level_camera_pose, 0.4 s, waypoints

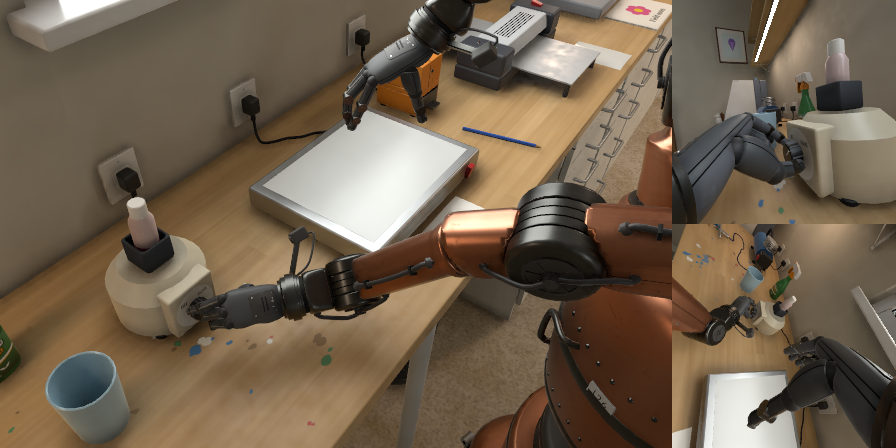R 70 425 669, 0 100 0, -99 0 -14, 81, tips 13 -10 103, 18 89 104, 3 89 105, -11 90 102. L -188 631 505, -82 51 26, 52 50 69, 14, tips 14 -21 104, 12 -58 106, 6 -38 53, -8 -36 47. Camera 682, 0 68 73, 100 0 0
R518606417500600500401500486081t500500500i500500500m500500500r500500500 L453658376418551526552550569014t500500500i500500500m500500500r500500500

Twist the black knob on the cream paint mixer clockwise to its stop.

L453658376418551526552550569034t499519499i500482499m500501504r500501504
